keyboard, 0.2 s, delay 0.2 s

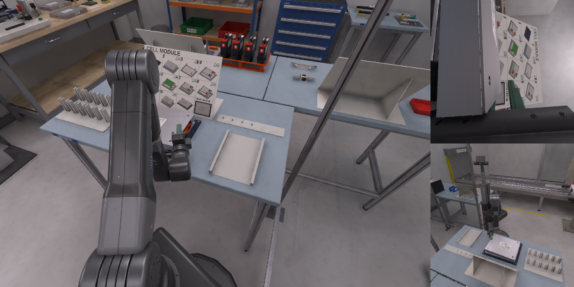R -156 603 632, -14 3 99, -6 -100 2, 20. Base. Head -50 48. Camera 667, 0 74 67, 100 0 0

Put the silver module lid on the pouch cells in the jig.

> d11 s4 z10
